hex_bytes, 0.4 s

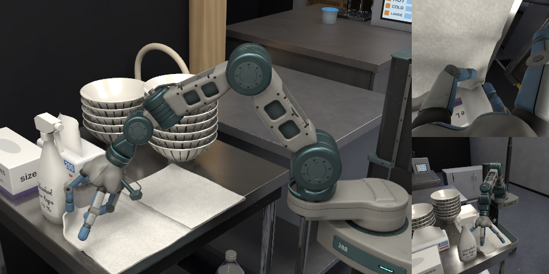R -299 702 1055, -57 81 -11, -80 -58 -16, 27, tips 0 -23 157, 124 0 138, 0 23 157, -124 0 138. Camera 1583, 0 43 90, 100 -1 0

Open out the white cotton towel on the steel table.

82B50652EB2880775FD3B800800800800800800800800800800800800
